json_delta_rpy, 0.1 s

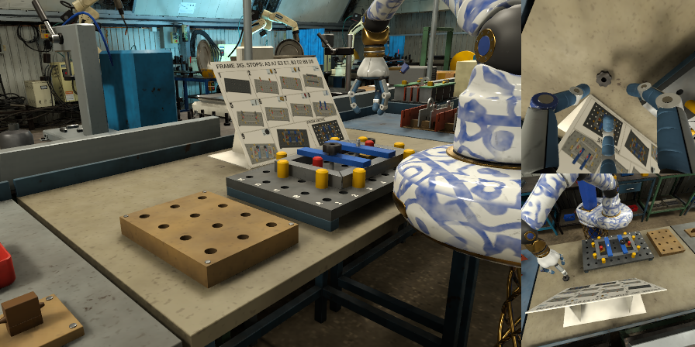R 117 -599 117, 0 1 -100, 55 84 0, 62, tips 0 -39 147, 34 19 147, -33 20 147. Base. Camera 432 638 298, 2 -96 -29, -100 -1 -2

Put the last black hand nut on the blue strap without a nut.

{"arm": {"position": {"x": -0.7, "y": -1.5, "z": -10.1}, "rotation": {"roll": 0.2, "pitch": 0.4, "yaw": 2.3}}}
